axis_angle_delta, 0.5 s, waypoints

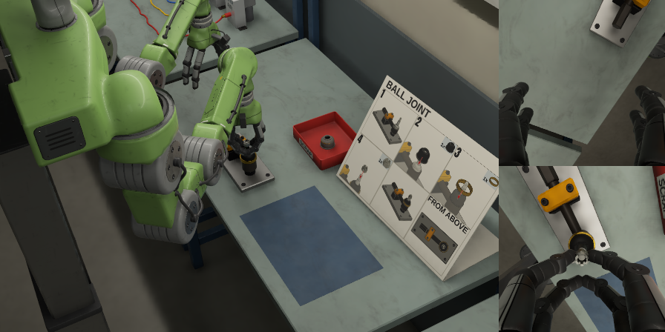R 418 188 121, 0 0 -100, 91 -40 0, 11, tips 19 -13 146, 18 14 146, -18 5 145, -18 -5 145. L 442 480 181, 0 0 -100, -91 -42 0, 126, tips 18 74 146, 18 -74 146, -18 -74 147, -18 74 147. Base. Camera -70 -1061 1260, 27 69 -67, 90 -43 -8

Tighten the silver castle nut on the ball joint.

right position: -0.1 0.0 -0.3; gripper: 0.0; thumb: 0.0 1.5 -0.7; index: 0.1 -2.3 -1.1; middle: 0.0 -2.2 -1.2; ring: 0.0 2.0 -1.2
left position: 0.0 0.0 0.0; rotation: 1.00 -0.01 -0.03 0.1; thumb: 0.0 0.0 0.0; index: 0.0 0.0 0.0; middle: 0.0 0.1 0.0; ring: 0.0 0.0 0.0
base: 0.0 0.0 0.0
